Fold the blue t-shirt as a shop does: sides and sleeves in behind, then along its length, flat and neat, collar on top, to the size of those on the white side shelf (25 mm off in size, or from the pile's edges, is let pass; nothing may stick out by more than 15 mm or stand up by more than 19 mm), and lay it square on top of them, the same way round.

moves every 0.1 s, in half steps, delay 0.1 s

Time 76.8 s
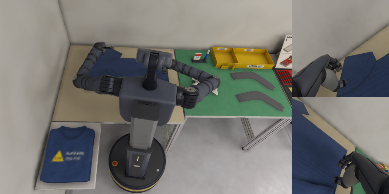C556 R567814528500600499498501600030t515525625i521569625m504570625r487570622l472572609e638763464 L441814575500598518503518402030t515476624i521431625m504430625r487430622l472428609e416782467

R505502543i500501500 L501504519497486499500t500502500i500498500m500498500r500498500l500498500
R507502546503500501500t500499500 L499504520496486501500
R507500549503500501500t500499500i500501500m500501500r500501500l500501500 L499504520496484501500t500502500i500498500m500498500r500498500l500498500
R505502553503500501500 L499506523494482499500
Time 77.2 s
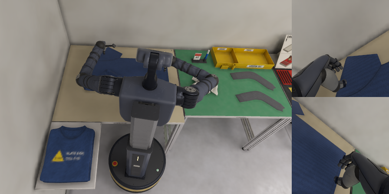C556 R568814538500600500498500600032t515524625i521570625m504571626r487571622l472573609e635763466 L441815579499599515513515402033t515477624i521429625m504429625r487428622l472426609e420782472

R507504556504500499500t500498500i500502500m500501500r500502500l500502500 L500508524494482499500t500502500i500498500m500498500r500498500l500498500
R508506558e480494521 L501508526496482501500
R508506558503500501500 L500510524497482499500t500502500i500498500r500498500l500498500
R508506558503500501500 L498510526497480499500m500499500r500499500
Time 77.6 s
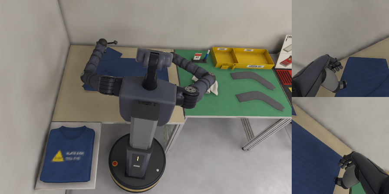C556 R569815550500600502498498600035t515522625i521572625m504572626r487573622l472574609e631763471 L441817584498599510527511404037t515479624i521427625m504427625r487426622l472424609e427782478

R508508558503500501500 L498510526496480501500
R509512559 L499512527494482499500
R509516559 L499514527496482498500
R506520554 L500516524497482499500
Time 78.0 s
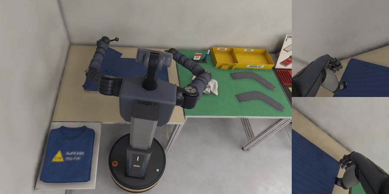C556 R571817563500600503498497600036t515521625i521572625m504572626r487573622l472575609e624763476 L440819590497600506541507409040t515480624i521426625m504426625r487425622l472423609e435781485

R506524547 L499518523497484499500
R505526535 L499518520497484499500
R504526527 L499518516497486499500
R501528519 L500522510
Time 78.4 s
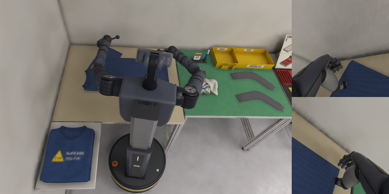C556 R573823574500600503498497600036t515521625i521572625m504572626r487573622l472575609e616764480 L440824595498600503552504415040t515480624i521426625m504426625r487425622l472423609e443777492

R500526510e483506504 L500524507500498500500
R498516504e492500503 L499516503
L500504500
hold
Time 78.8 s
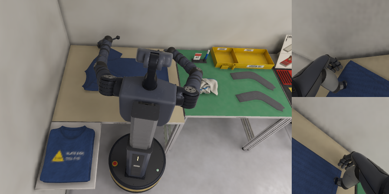C556 R572828577500600503498497600036t515521625i521572625m504572626r487573622l472575609e612765481 L440828597498600503555503417040t515480624i521426625m504426625r487425622l472423609e447776494

hold
R502500499
hold
hold
R502500499
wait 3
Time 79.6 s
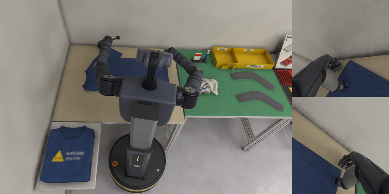C556 R573828577500600503498497600036t515521625i521572625m504572626r487573622l472575609e612765481 L440828596498600503555503417040t515480624i521426625m504426625r487425622l472423609e447776494

R500504500 L500504500
R501512497497500499500 L500508500499500498500
R499516496 L500508500498500497500
R499516496497500499500 L500506500496500498500
R501514497 L500506500
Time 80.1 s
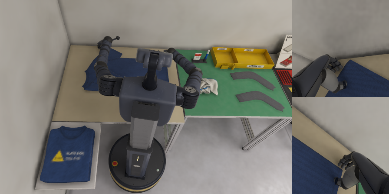C556 R573830576500600502498498600036t515521625i521572625m504572626r487573622l472575609e611766481 L440829596499600502555502417040t515480624i521426625m504426625r487425622l472423609e448775494

R500512500
R500512500
R502512499t501500500 L501502502
R502512499 L501506502
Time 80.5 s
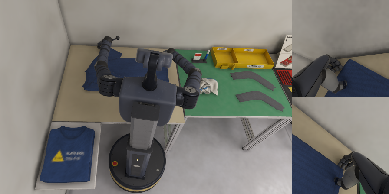C556 R573831576500600501498499600036t514522625i521572625m504572626r487573622l472575609e610766481 L440830596499600501555501417040t515480624i521426625m504426625r487425622l472423609e448775495

hold
Rt502500500 L501504502
L499504503
R502510499 L499504503
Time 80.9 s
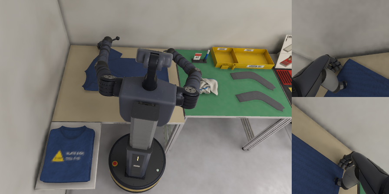C556 R573831576500600501498499600036t514522624i521572625m504572626r487573622l472575609e610766481 L440831596499600501555501416040t515480624i521426625m504426625r487425622l472423609e449775495

Rt502500500 L501506502
hold
L500506500
Rt501502500i499499500m500498499r500494500l500494500 L500508500t501496500i500502500m500501500r500506500l500506500
R502512499t501508499i499496499m500497499 Lt501490498i500505499m500502499
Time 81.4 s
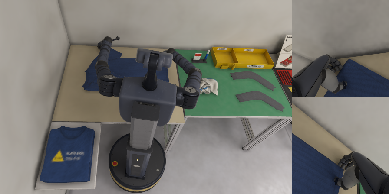C556 R573831576500600501498499600035t514522624i521572625m504572626r487573622l472575609e610767481 L440831596499600501555501416040t514481624i521426625m504426625r487425622l472423609e449774495

R501512497t502514498i500493499m500496499 L501508497t502484497i500508499m500504499
R501510497t502515497i500493499m500496499r500498500 Lt502484497i500507499m500504500r500502500
Rt502514497i500495499m500496499r500498500l500498500 L500508500t501488498i500505499m500504500r500502500l500502500
R501510502t501511497i500495499m500496499r500497500l500497500 L502508499t501492498i499505499m500504499r500503500l500503500
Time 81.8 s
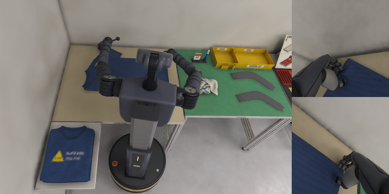C556 R573831575500600501498499600023t515529623i521566624m504568624r487567622l472569609e611767481 L440831596499600501555501416023t516468622i521432625m504429624r487431622l472429609e449775495

R502510499t501508498m500496500r500496500l500496500 L503508498500500500500t500495499i500506499m500504499r500504500l501504500
R502508496 L502508496r500504500l501504500
R502510496t500505499i500497500m500497500r500498500 L504508495500500500500t500497500i500507499m500503500
R501512494500500500500t500503500i500497500m500496500r500498500l501498500 L504508495r500502500l500502500
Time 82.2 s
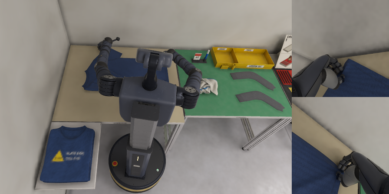C556 R573832575500600502498498600010t516539621i521562624m504566624r487563622l472565609e611767481 L440831596499600502555502416011t516461621i521434624m504434624r487435622l473433609e448776494

Ri500497500m500496500 L504508495t500497499i500507499m500503500r500502500l500502500
R502512492t500503499i500496499m500495499r500498500l500498500 L504508495r500502500l500503500
R502514492i500496499m500494499r500498500l500498500 L504510495t500498500i500507499m500503500r500502500
R502514492498500501500r500498500l500498500 L504508495498500501500t500498500r500502500l500502500
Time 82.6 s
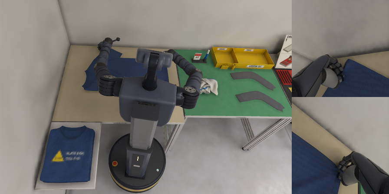C556 R573832575500600503497497600006t516542620i521560624m504566625r487561622l473563609e612767480 L441831595499600502555503417006t516458620i521437624m504437624r487438622l473436609e447777493

Rt500501500 L505508494m500502500r500502500
R502514492 L505510494t500497500i499507499m500502500r500502500l500502500
R503514491r500499500 L503508493m500502500r500502500l500502500
R503514491t500502500i500498500m501493499l500499500 L503508493t500498499i500507498m500502500r500502500l500502500
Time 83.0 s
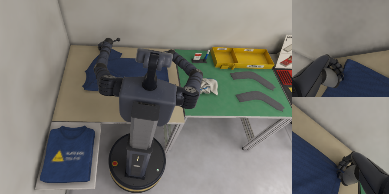C556 R572832574499600504497496600004t516543620i521558623m504565625r487559622l473561609e613768480 L441831595498600503555503417002t516456620i521438625m504439624r487440622l473438609e447778493

R503516491497502499500 L503510493t500497499i500508498m500503500r500503500l500503500
L503510493500500500500
R502516489497500499500t500502499i499497499m500493499r500499500l500499500 L505508494
Rm500492499 Lt500497499m500502499r500501500l500501500
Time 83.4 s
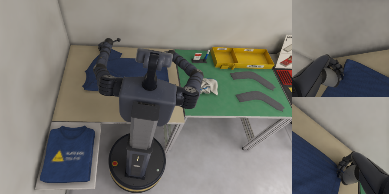C556 R573832574500600504498496600003t516544620i521558624m504565625r487558622l472560609e614768479 L442831594498600504555504417000t516454620i521441625m504441624r487443622l472442609e446779492

Ri500496499r500499500l500499500 L504508495i500507498r500501500l500501500
R502516489 L505508494m500502500
L504510495r500501500l500501500
Rt500503499r500499500 Lt500497499i499508498r500501500
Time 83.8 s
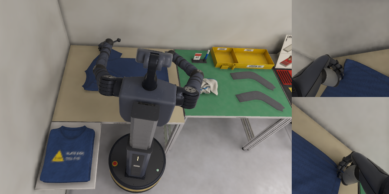C556 R573832573500600505497495600003t516543620i521558624m504565626r487557622l472559609e614768479 L442831593498600504555504417000t516453620i521441625m504443624r487445622l472443609e446780491

Lr500501500l500501500
Rl500499500 Lt500496499m500501499r500501500
L502510496i500508497m500502499r500501500l500501500
hold
Lr500501500
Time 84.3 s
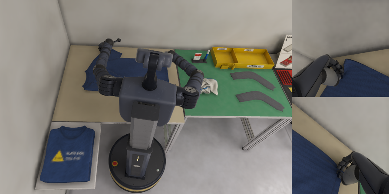C556 R573832573500600505497495600003t516543620i521558624m504564625r487556622l472558609e615768479 L442831593498600504555504417000t516451620i521444624m504445623r487446622l472444609e446780491

Rt500504499 Lm500501500
hold
Rm500492498
Ri499496499r500499500
R503516493 L503506498
R503508493 L503496498l500501500
R503502493497502499500 L503484498498502501500
R503496493498502501500i500495499l500499500 L502476499
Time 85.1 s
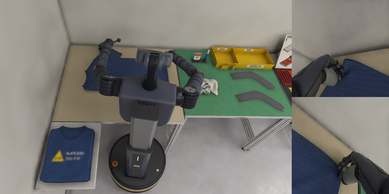C556 R573832573500600504497496600002t516544621i520558624m504562625r487556622l472558609e615768479 L442831593498600503555504417000t515452620i521444624m504445624r487447622l472445609e445780491

R504490495t500505498i500495498m500496499r500499500 L501476497500502500500i499506498
R502488496i500494498l500499500 L499476496
R499488498l500499500 L498478494500502500500
R500502500 L501506502500500500500t500507504i500502501m500502502r500505500l500505500
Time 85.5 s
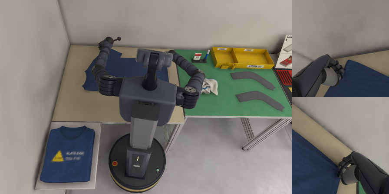C556 R573830572500600503498497600000t516543621i520558624m504558624r487555622l472557609e616767478 L443826592498600503554504416000t515452620i521444624m504445624r487447622l472445609e444780490

Lr500503500l500504500
Lt500505503i500504500m500503501r500501500l501501500
Lt501502501i500502500m500501500
R500500500 Lt501494498i500504499m500502499
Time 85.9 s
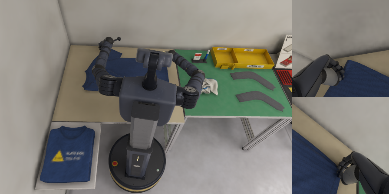C556 R573830572500600503498497600000t516543621i521558625m504557624r487555622l472556609e616768478 L443827593498600503554504416000t515458624i521446626m504447626r487450622l472449609e444780490

Lt502488495i499507497m500504498l500499500
L500496500t501490496i499506497m500502498r500499500l500499500
L502490503499502498500t501499499i500500499m500497500r500496500l499495500
L506484505498504497500t501509501i500494500m500492500r500493499l500494500
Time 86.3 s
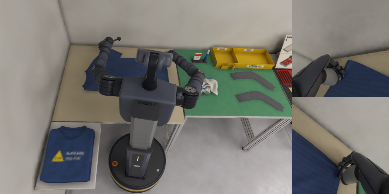C556 R573830572500600503498497600000t516543621i521558625m504557624r487555622l472556609e616768478 L443826593498600503554504416000t515456623i521447625m504449624r487449622l473447609e444780490

L509486506t500521502i500487501m500483502r500482500l500486500
L509492506497500499500t500512502i500492501m500491501r500491500l500493500
L509498506497500499500t500513500i500488500m500488500r500488500l499487500
L509504506t500515500i500484500m500486500r500486500l500485500
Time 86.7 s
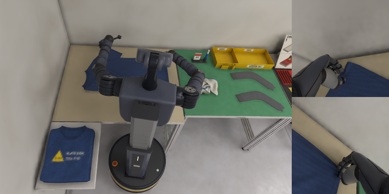C556 R573830572500600503498497600000t516543621i521558625m504557624r487555622l472556609e616768478 L444824594499600501552501415020t515471625i521437626m504435626r487435622l472436609e445778492

L505512504t500518500i500482500m500482500l499482500
L501514502m500488500r500488500l501487500
L500518500
L500516500
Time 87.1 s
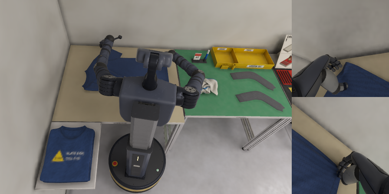C556 R573830572500600503498497600000t516543621i521558625m504557624r487555622l472556609e616768478 L445826595499600501552501415054t515488625i521419626m504418626r487420622l471417609e447777493

hold
hold
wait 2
L500506500
L500510500
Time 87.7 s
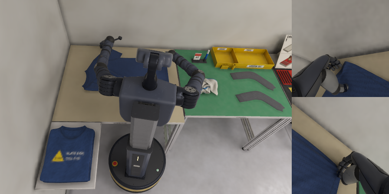C556 R573830572500600503498497600000t516543621i521558625m504557624r487555622l472556609e616768478 L445828595499600501552501415057t515490625i521417626m504417625r487417622l472415609e448777493

L500508500
L500506500
hold
L502502499
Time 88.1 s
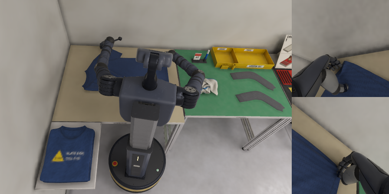C556 R573830572500600503498497600000t516543621i521558625m504557624r487555622l472556609e616768478 L445830595499600501552501415057t515490625i521417626m504417625r487417622l472415609e448778493

L502504499
L500504500
hold
L500502500
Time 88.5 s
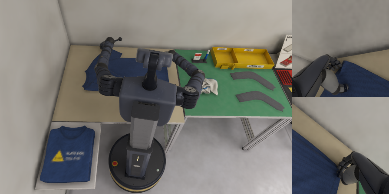C556 R573830572500600503498497600000t516543621i521558625m504557624r487555622l472556609e616768478 L445830595499600501552501415057t515490625i521417626m504417625r487417622l472415609e448778493

L499506498
L499506498
L500506500
Lt500498500r500502500l500502500
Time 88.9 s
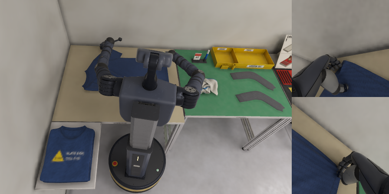C556 R573830572500600503498497600000t516543621i521558625m504557624r487555622l472556609e616768478 L445831595499600501552501415057t515490625i521417626m504417625r487417622l472415609e448778493

L501506497i500501500m500502500r500501500
Lt501495500m500501500r500505500l500505500
L501506497t501490499i500505499m500502499
L502506496t501483498i500508499m500503499r500504500
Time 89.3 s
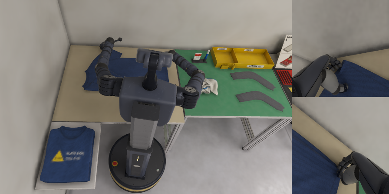C556 R573830572500600503498497600000t516543621i521558625m504557624r487555622l472556609e616768478 L446831595500600501552501415056t515489624i521417626m504418625r487419622l473418609e449778493

L501506494t502481497i500509499m500505499r500503500l500502500
Lt501483498i500508500m500506500r500504500l500504500
L501504497t501488498i500507499m500506500r500505500l500505500
L502506496501500502500i500507499m500505500r500506500l500506500
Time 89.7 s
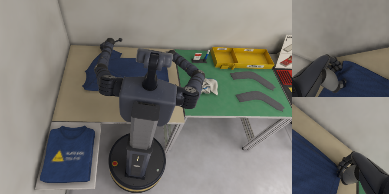C556 R573830572500600503498497600000t516543621i521558625m504557624r487555622l472556609e616768478 L446831594499600501552501415033t516472622i521425625m504423624r487424622l472422609e448779492

L503506493t500499500m500504500r500506500l500506500
L503506493500500500500t500502501i500504500r500505500
Lt499504501r500502500l500502500
L502506496t499511503i500500501m500501501r500498500l500498500
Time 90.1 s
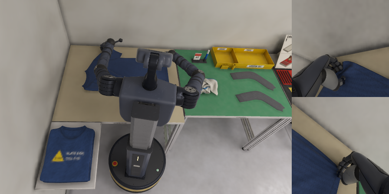C556 R573830572500600503498497600000t516543621i521558625m504557624r487555622l472556609e616768478 L446831593499600502552502415023t516467622i521429624m504428624r487431622l472429609e447780491

L503508493t499505502m500500501r500501500l500501500
L504508492t500498500i500502500m500501500
Lt501491498i500507499m500503499r500503500l500503500
L503508493t501490497i499509498m500504499
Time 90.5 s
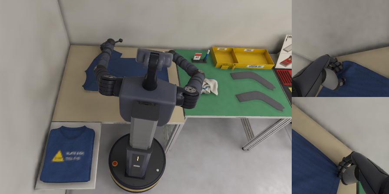C556 R573830572500600503498497600000t516543621i521558625m504557624r487555622l472556609e616768478 L447831593499600502552503415025t516468623i521427626m504429625r487432622l472429609e447781491

L503508493t501490497i499510498m500504499l500502500
L503508493t500493498i500509498m500503499r500502500l500502500
L503508493500500500500m500503500
L503508493i500507499r500502500l500502500
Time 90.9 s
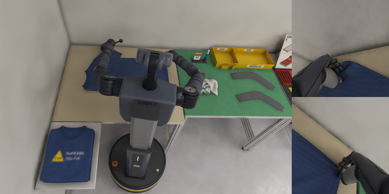C556 R573830572500600503498497600000t516543621i521558625m504557624r487555622l472556609e616768478 L447831592499600503552503415010t517458620i521432625m504433624r487434622l472432609e446782490

L503506493t500498500i500507499m500502500r500502500
L503506493t500498500m500502500l500502500
L503508493t500497500i500507499m500502500r500502500l500502500
L503508493m500503500r500502500l501502500
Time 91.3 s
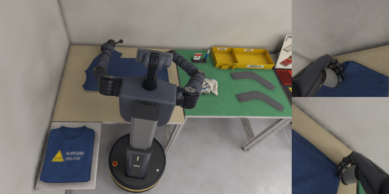C556 R573830572500600503498497600000t516543621i521558625m504557624r487555622l472556609e616768478 L448831591499600503552504415005t517456620i521435624m504435624r487436622l472434610e446783489

L504508492t500497499i499507498r500502500l501502500
Lt500497499i499508498m500503499r500503500l500503500
L503508493498500501500t500497499
L504508492
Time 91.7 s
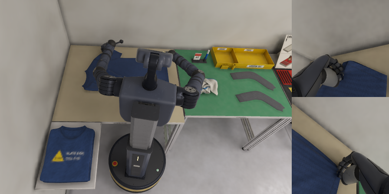C556 R573830572500600503498497600000t516543621i521558625m504557624r487555622l472556609e616768478 L448831591499600504552504415001t516454620i521436624m504437624r487439622l473437610e446783488

Lm501502499
L503508493t500497499
R500500500 L504508492i500507498m500502500
L504508492
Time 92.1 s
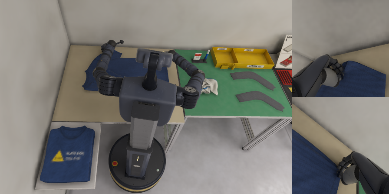C556 R573830572500600503498497600000t516543621i521558625m504557624r487555622l472556609e616768478 L448831590498600504552504415001t516453620i520437624m504438624r487440622l472438609e445784488

Lr500501500
Lm500502499l500501500
hold
L502510496
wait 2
L504506495
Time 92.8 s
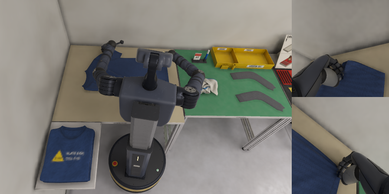C556 R573830572500600503498497600000t516543621i521558625m504557624r487555622l472556609e616768478 L449832590498600504552504415000t516453620i521437624m504439624r487441622l472439609e445784487

L504502495
R498498501 L502498496
R500494500 L502494496
R500492500 L501490497500502500500t500496499i500506499
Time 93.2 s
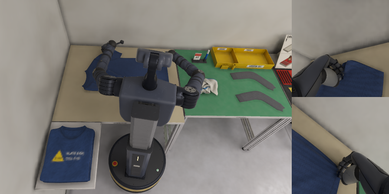C556 R573830572500600503498497600000t516543621i521558625m504557624r487555622l472556609e616768478 L449831589498600503552504415000t516453620i521439624m504439624r487441622l472439609e445784487

R501492497 L501486497
R501492497 L501484497i500506499m500502500r500501500
R502492499 L501482497t500495498i500507498m500503500l500501500
R500492500 L501480497r500502500
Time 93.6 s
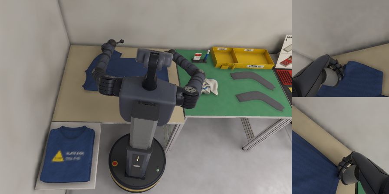C556 R573828572500600503498497600000t516543621i521558625m504557624r487555622l472556609e617767478 L449828588498600503552504414000t516454621i521440625m504440624r487441622l472439609e444784487

R499490498 L499478496t501494498l501502500
R501488497 L498474494
R501488497 L500474493r500501500
Lt500493498i500507498m500502500
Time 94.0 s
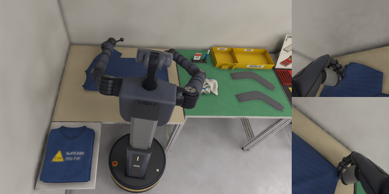C556 R573826571500600503498497600000t516543621i521558625m504557624r487555622l472556609e618766478 L449823587498600503552504414000t516454621i521440625m504441624r487443622l473441609e442784486

L499496498
L500500500t500493497i499508497r500501500l500501500
Lt500493497i499509497m501503499l500502500
Lr500501500
Lr500501500
